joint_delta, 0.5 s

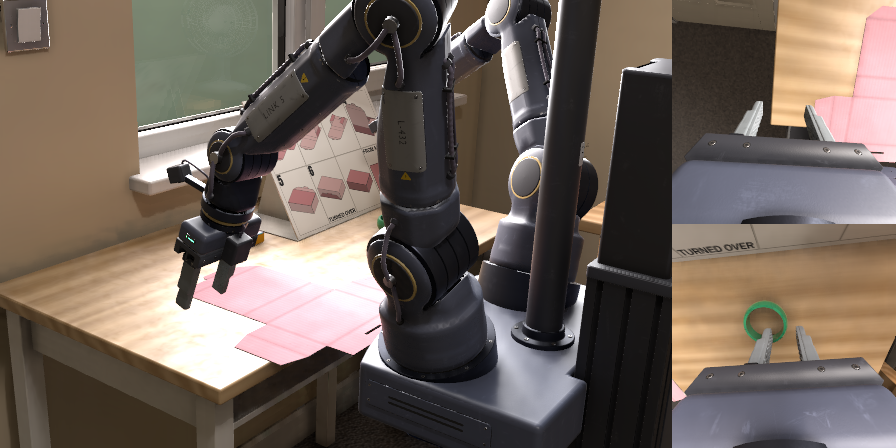R joints 25 33 0 86 -22 54 -13, 475 -429 58, 0 0 -100, 0 -100 0, 34. L joints -7 -5 -22 133 -31 30 5, 345 306 124, 34 0 -94, 0 -100 0, 60. Torso joints 430. Base. Camera -459 1104 609, 56 -77 -32, -80 -60 3

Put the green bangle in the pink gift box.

R503510498500499489500496 L499499502500499502503496 B500500500
